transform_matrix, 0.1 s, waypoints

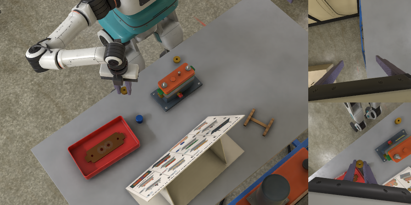R 357 -364 1045, 0 0 -100, 74 67 0, 27. L 493 453 1059, 0 0 -100, 0 -100 0, 128. Base. Camera 1082 -727 2562, -36 24 -90, 65 76 -6
right matrix: -0.670 0.743 -0.001 0.357 0.743 0.670 0.000 -0.364 0.000 0.000 -1.000 1.045; gripper: 0.027
left matrix: 1.000 0.001 0.001 0.493 0.001 -1.000 0.000 0.453 0.001 0.000 -1.000 1.059; gripper: 0.128
base: 0.000 0.000 0.000

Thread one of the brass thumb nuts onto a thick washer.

right matrix: -0.772 0.636 -0.001 0.361 0.636 0.772 0.000 -0.359 0.000 0.000 -1.000 1.060; gripper: 0.001
base: 0.000 0.000 0.001
